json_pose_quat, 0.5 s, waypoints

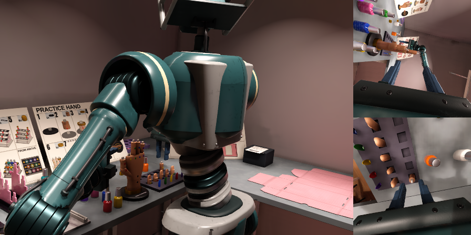R 434 -381 77, 0 0 -100, 100 2 0, 32. L 291 43 183, 38 -93 0, 0 0 100, 56. Base. Camera -479 772 527, 58 -79 -18, -79 -60 7
{"right": {"position": [0.434, -0.381, 0.077], "rotation": [0.000, 0.700, 0.715, 0.002], "gripper": 0.032}, "left": {"position": [0.291, 0.043, 0.183], "rotation": [0.693, 0.694, 0.136, 0.136], "gripper": 0.056}, "base": [0.000, 0.000, 0.000]}

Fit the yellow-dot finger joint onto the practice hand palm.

{"right": {"position": [0.436, -0.379, 0.035], "gripper": 0.028}}
